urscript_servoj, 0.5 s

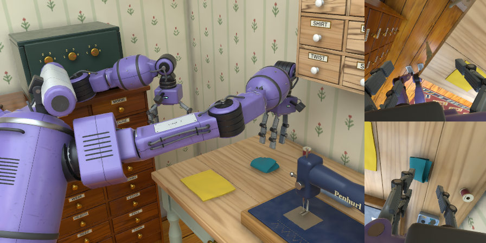R joints 95 101 -50 50 97 -108 -67, 532 -662 108, -13 10 -99, 68 -71 -16, 58. L joints 141 14 -68 66 -84 101 -96, 546 -270 137, 0 0 -100, 0 -100 0, 128. Torso joints 209. Camera -704 -678 714, 88 26 -39, 25 -97 -7
servoj([1.6647, 1.7622, -0.8696, 0.8680, 1.6997, -1.8899, -1.1643]) # right
rq_move(139) # right
servoj([2.4695, 0.2449, -1.1886, 1.1481, -1.4743, 1.7628, -1.6800]) # left
rq_move(0) # left
set_torso([0.209])

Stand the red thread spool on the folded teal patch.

servoj([1.6419, 1.7695, -0.8561, 0.8687, 1.6579, -1.7844, -0.8289]) # right
